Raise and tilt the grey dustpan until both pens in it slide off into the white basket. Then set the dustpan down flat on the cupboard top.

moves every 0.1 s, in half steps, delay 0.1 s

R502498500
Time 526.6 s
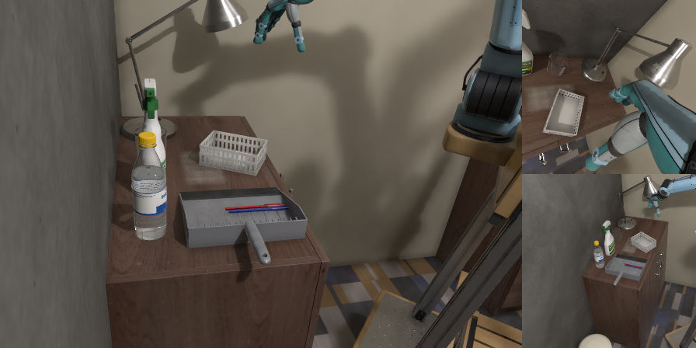C528 R516555514500600500413500550096t515488623i521606624m504606625r487607622l472604602e630471489

R502498498t500503501i500497501m500496500r500496500l500497501
R501500492t500507501i500493501m500493500r500493500l500495503
R501502482498496500500t500510501i500490501m500490500r500490500l500493504
R503506469498494500500t500511500i500490500m500490500r500490500
R503508455496492501500t500510500i500490500m500489500r500490500l501494503
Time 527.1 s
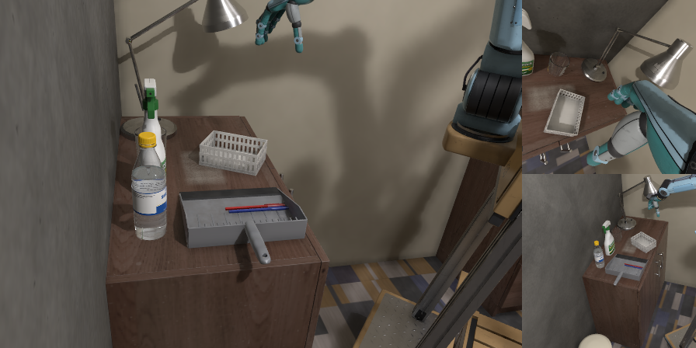C528 R515555513500600500413500549088t515495624i521598626m504599625r488599622l472600605e630471489

R503510443496490501500t500510500i500490500m500489500r500490500l501493503
R501514429494488501500t500506500i500496500m500495500r500495500l500491503
R501516421494488501500t500506500i500496500m500495500r500495500l500495501
R500520411494486501500t500505500m500499500r500496500l500495500
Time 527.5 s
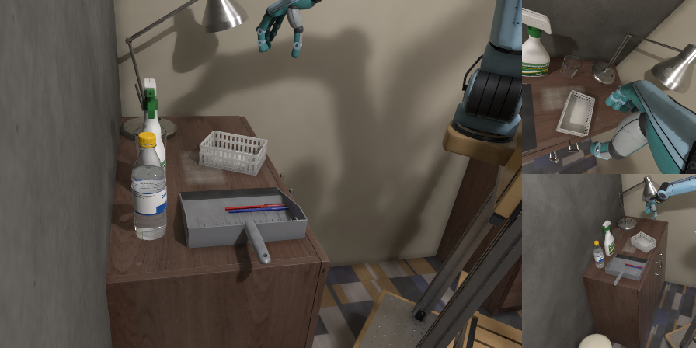C528 R515557504500600498410501544065t515507624i521586626m504587625r488587622l473590609e631471488

R499522405492484501500t501518499i500491500m500495500l500498500
R500522399492482501500t500501500i500498500m500498500
R500522397492482501500t500508499i500494499m500495499
R499520395492482501500t499492500i500503500m500501500
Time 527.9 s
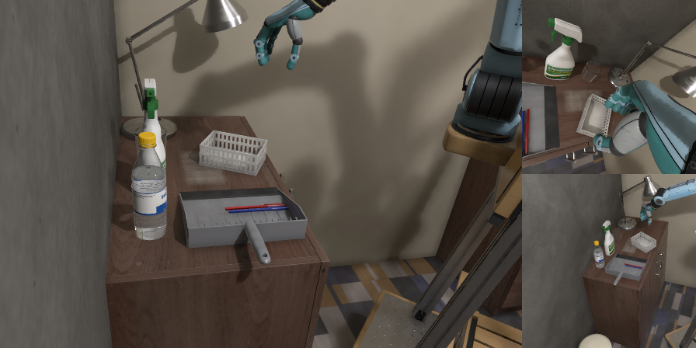C528 R515561488500600494407502536048t516519624i521580626m504583625r488584622l472586609e630472485

R500520397490484502500m500501500
R500520401490484502500
R501518405492484501500i500501500
R502516413492486501500
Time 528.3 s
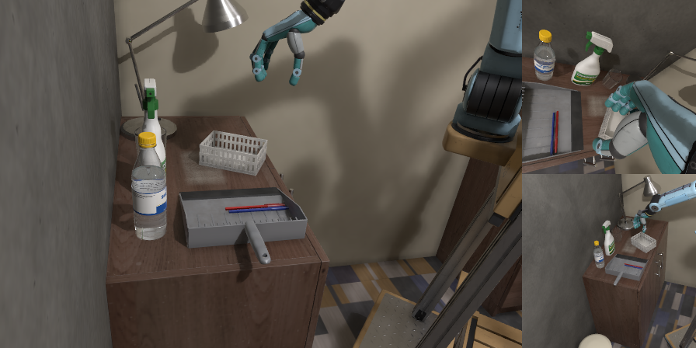C528 R514565470500599489404503527056t515512624i521583626m504583625r488584622l472586609e628473481

R501516421494486501500
R501512433494488501500
R501510443494490501500
R501506457496494501500
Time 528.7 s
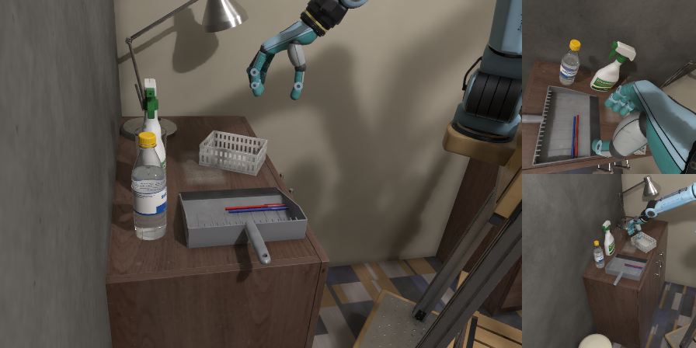C528 R514568456501599485402503518057t515511624i521583626m504583625r488584622l472586609e626475478

R501506469498496500500
R501502482498496500500
hold
hold
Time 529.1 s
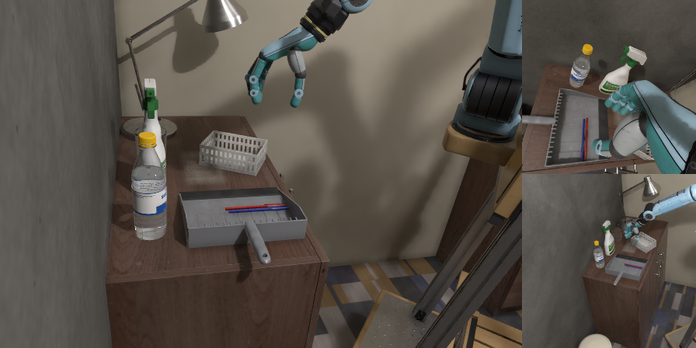C528 R513569450501599484401503515057t515511624i521583626m504583625r488584622l472586609e624476476

R502498500
hold
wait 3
R504496501
hold
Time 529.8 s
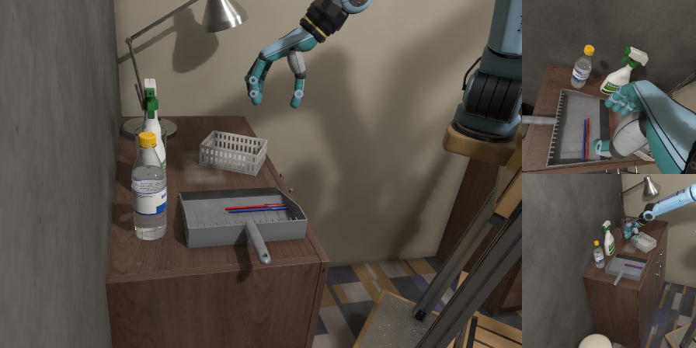C528 R513569449501599483401503514057t515511624i521583626m504583625r488584622l472586609e624476477

hold
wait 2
R501502494
R500506488
R500514474498496500500
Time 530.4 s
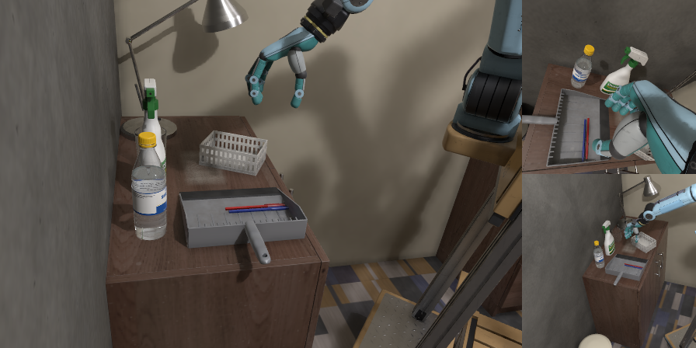C528 R514569449501599483401503514057t515511624i521583626m504583625r488584622l472586609e625476477

R498520462496494501500
R497530446494490501500
R496538436494490501500
R494546428492486501500
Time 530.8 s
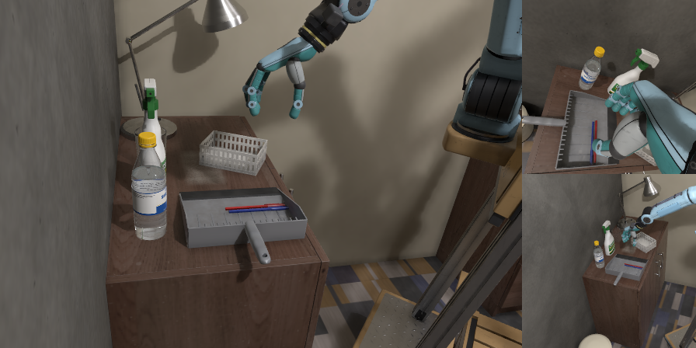C528 R513573442501598481401503510057t515511624i521583626m504583625r488584622l472586609e622477474

R492552424492486501500
R492560424490484502500
R494564424490482502500
R495568430488482502500
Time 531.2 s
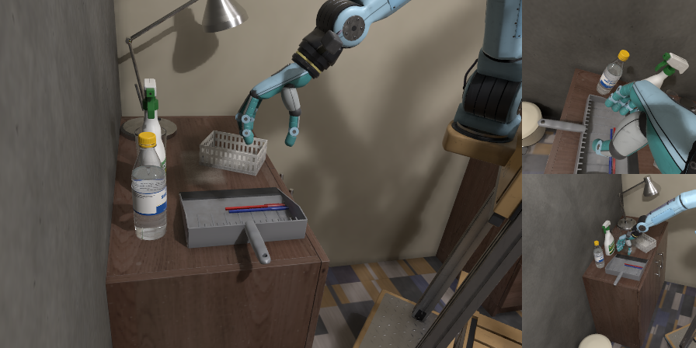C528 R511583429503597477400503501057t515511624i521583626m504583625r488584622l472586609e615481471

R496572436488482502500
R495574444488482502500
R494572452490482502500
R496570462490482502500
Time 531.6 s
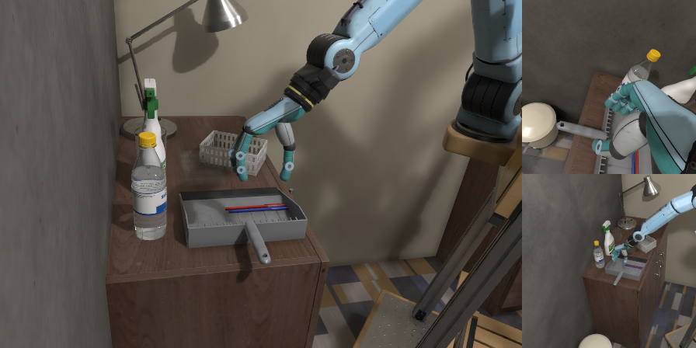C528 R510596418505596472400502490057t515511624i521583626m504583625r488584622l472586609e603487471

R497568470490484502500
R499564480490484500500
R500558486490486500500
R501548494492488501500
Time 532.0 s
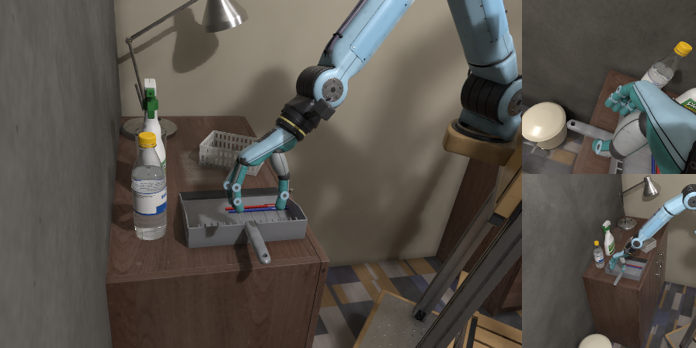C528 R509607412508594467402501480057t515511624i521583626m504583625r488584622l472586609e590493476

R502538498494492501500
R502526500496494501500
R502518500496496501500
hold
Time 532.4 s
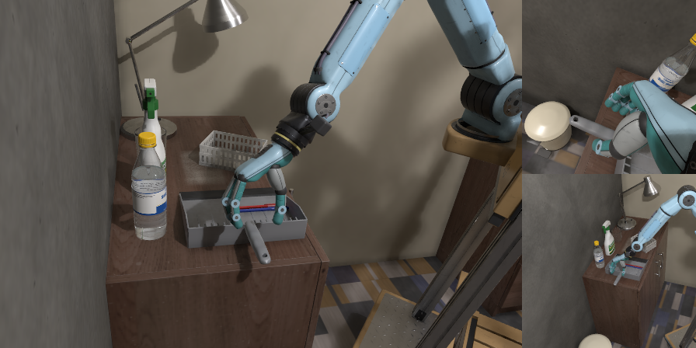C528 R509614412509593465403500475057t515511624i521583626m504583625r488584622l472586609e582498482

hold
hold
hold
R502502502
R502506502
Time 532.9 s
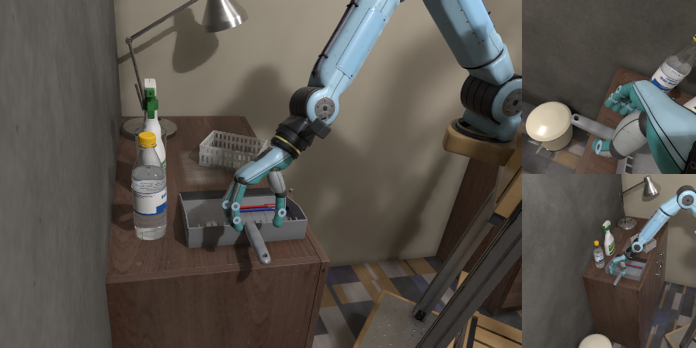C528 R509615412509593464403500475057t515511624i521583626m504583625r488584622l472586609e580500483

R502516502
R502522502
R502530502
R502534502
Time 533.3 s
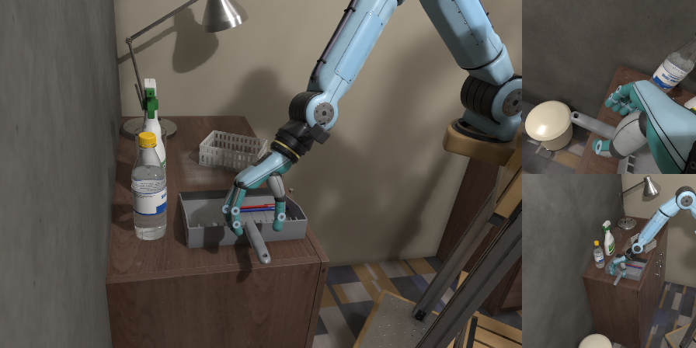C528 R509618412509593464403500475057t515511624i521583626m504583625r488584622l472586609e579501483

R502534502
R502530502
R502522502
R502516502
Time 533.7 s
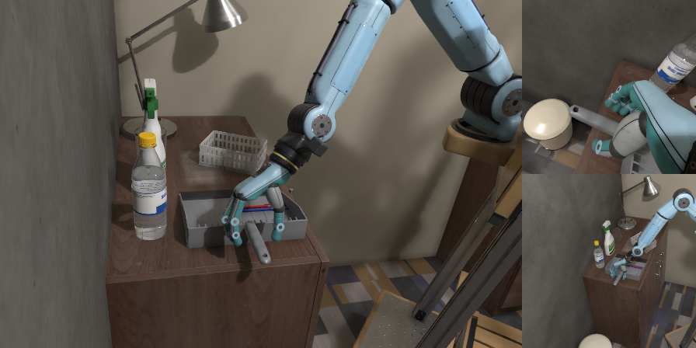C528 R509624412509593464403500475057t515511624i521583626m504583625r488584622l472586609e576504483

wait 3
R502498500
hold
hold
R502500500t500504500i500497500m500497500r500497500l500497500
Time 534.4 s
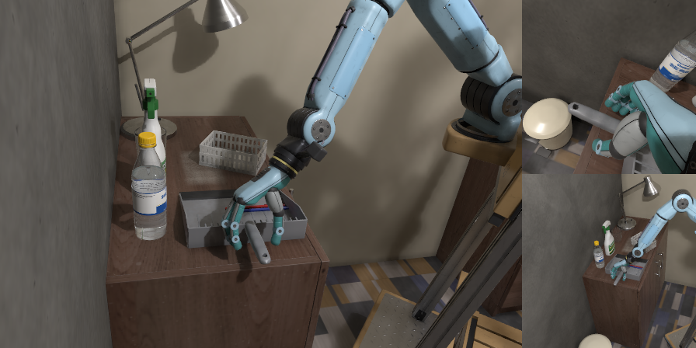C528 R509626412509593464403500475057t515511624i521583626m504583625r488584622l472586609e574506483

R500500500t500505500i500495500m500495500r500495500l500496500
R500500500t500505500m500495500r500495500l500496500
Rt500504500i500495500m500495500r500495500l500496500
R502498500t500504500i500495500m500495500r500495500l500496500
Rt500504500i500495500m500495500r500495500l500496500
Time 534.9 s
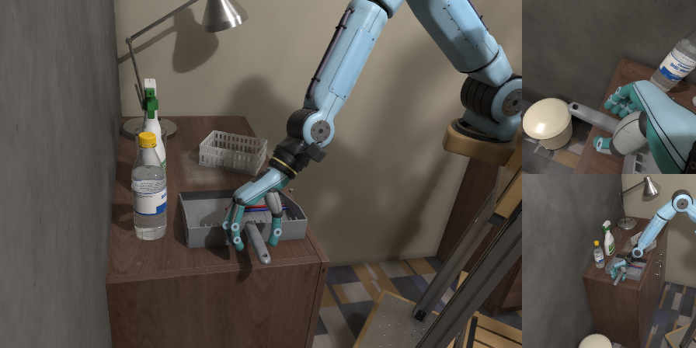C528 R509626412509593464403500475046t515516624i521578626m504577625r488578622l472580609e574506483

R502498500t500504500i500494500m500495500r500495500l500496500
Rt500504500i500494500m500495500r500495500l500496500
Rt500504500i500494500m500495500r500495500l500496500
Rt500504500i500494500m500495500r500495500l500496500
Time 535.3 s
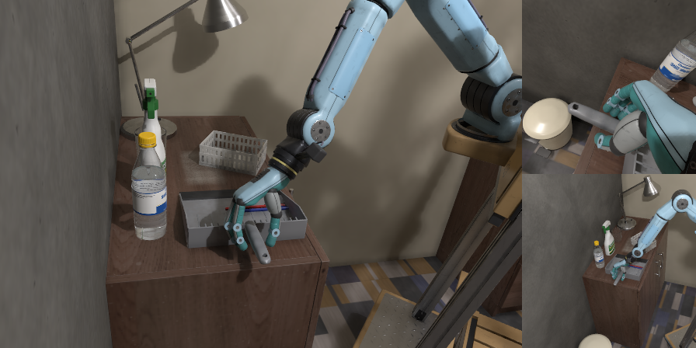C528 R509626412509593464403500475035t515521624i521570626m504571625r488571622l472575609e574506483

Rt500504500i500494500m500495500r500495500l500495500
Rt500504500i500494500m500495500r500495500l500495500
Rt500504500i500494500m500495500r500495500l500495500
Rt500504500i500494500m500495500r500495500l500495500
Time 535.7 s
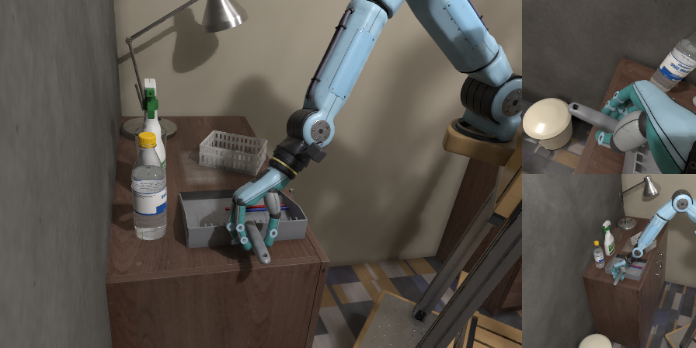C528 R509626412509593464403500475023t515525624i521563626m504565625r488565622l473569609e574506483

Rt500502500i500499499m500495500r500495500l500494500
Rt500501500i500498499m500499500r500494500l500494500
Rt501517495i500490496m500497498r500497499l499493500
Rt503532488i499482494m500493496r500495498
